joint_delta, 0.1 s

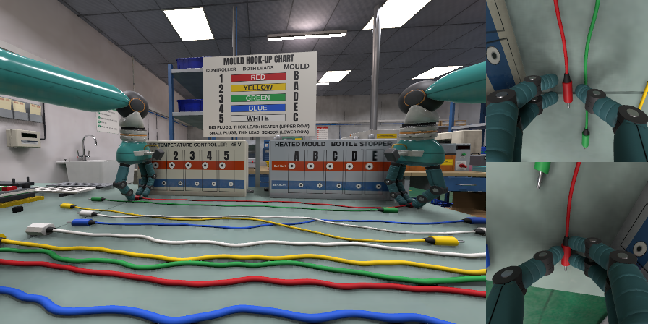R joints 101 80 -70 86 90 -84 11, 593 -374 18, 10 -6 -99, 94 34 8, 5, tips 0 -12 145, 12 10 147, -12 9 147. L joints 107 74 -76 85 89 -83 27, 611 331 19, 11 7 -99, -98 15 -10, 19, tips 0 18 145, 12 -18 147, -12 -17 147. Torso joints 359. Base. Camera 182 6 129, 100 6 -5, 6 -100 0

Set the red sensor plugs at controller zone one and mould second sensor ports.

R499499499498500500499495t500506498i500495498m500496499 L499498499495500500496505t500503501i500500500m500496501 B500500500
